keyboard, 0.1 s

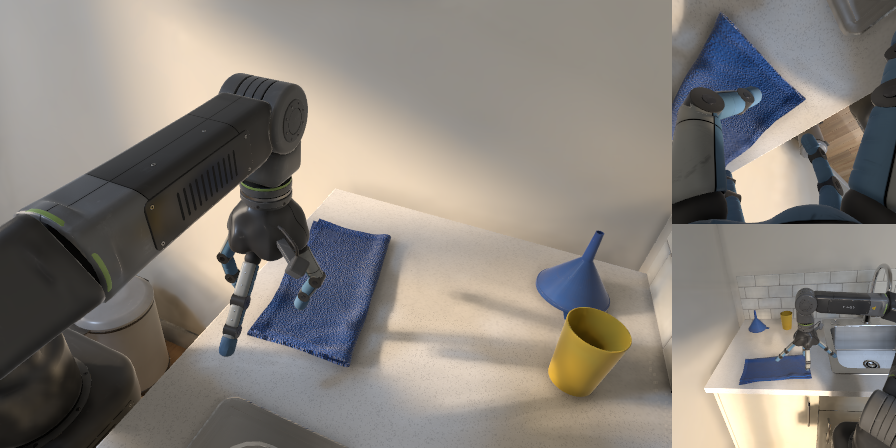R -66 425 444, 0 100 0, -95 0 31, 69, tips 0 -43 147, 114 0 129, 0 42 147, -114 0 129. Camera 1414, 3 57 82, 100 -5 0

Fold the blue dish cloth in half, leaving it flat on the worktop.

> a8 r12 w14 e4 z33 thumb 0 -6 0 middle 0 5 0
